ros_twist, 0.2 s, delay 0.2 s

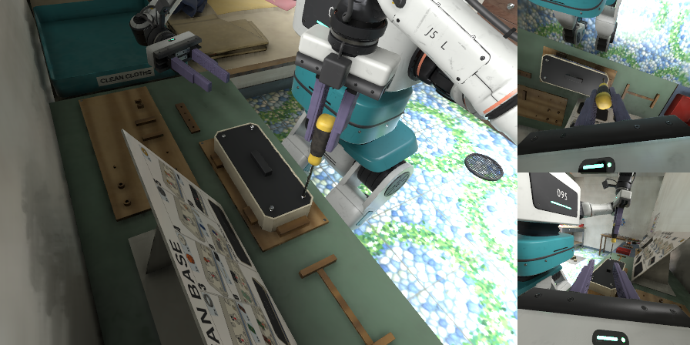R 352 -124 145, -25 97 -7, 97 25 0, 44. L 322 190 211, 1 0 -100, -37 93 -1, 29. Base. Camera 672 467 583, -42 -52 -74, -83 55 9

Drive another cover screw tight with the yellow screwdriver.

right_twist: {linear: {x: 0.000, y: 0.000, z: 0.000}, angular: {x: 0.00, y: 0.00, z: 0.00}}
right_gripper: {position: 0.044}
left_twist: {linear: {x: -0.002, y: 0.007, z: 0.000}, angular: {x: -0.03, y: -0.01, z: -1.09}}
left_gripper: {position: 0.000}
cmd_vel: {linear: {x: 0.000, y: 0.000}, angular: {z: 0.00}}
